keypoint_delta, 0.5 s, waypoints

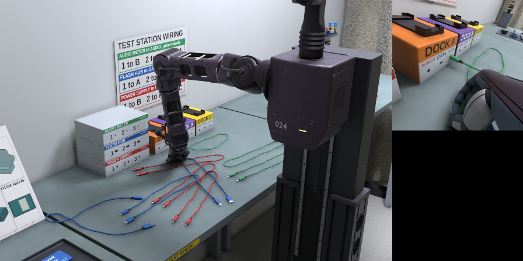R -90 793 1699, -40 89 22, 48 0 88, 0, tips 14 31 90, 15 47 92, 6 36 62, -8 34 55, -18 33 50. Base. Camera 1642, 0 37 93, 100 -1 0

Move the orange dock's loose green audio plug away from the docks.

R499465500502500500502500500t499500500i501501500m499501501r500499500l500500500 B500500500
